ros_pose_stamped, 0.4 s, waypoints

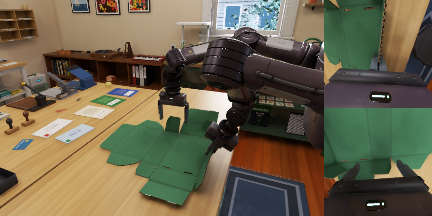R 624 -98 960, -3 0 -100, 100 -1 -3, 110. L 429 18 902, 43 -7 -90, -90 -3 -43, 3. Base. Camera 294 760 1416, 38 -83 -40, -91 -41 -1
right_pose: {position: {x: 0.6244, y: -0.0984, z: 0.9600}, orientation: {x: -0.709, y: -0.705, z: 0.013, w: 0.010}}
right_gripper: {position: 0.1100}
left_pose: {position: {x: 0.4292, y: 0.0183, z: 0.9019}, orientation: {x: -0.694, y: 0.684, z: -0.182, w: 0.129}}
left_gripper: {position: 0.0028}
base: {forward: 0.0000, left: 0.0000, turn_left: 0.000}

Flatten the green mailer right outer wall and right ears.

right_pose: {position: {x: 0.5964, y: -0.0963, z: 0.9722}, orientation: {x: -0.709, y: -0.705, z: 0.002, w: 0.001}}
left_pose: {position: {x: 0.4303, y: 0.0196, z: 0.9101}, orientation: {x: -0.700, y: 0.681, z: -0.194, w: 0.095}}
left_gripper: {position: 0.0025}
base: {forward: -0.0002, left: 0.0002, turn_left: 0.000}
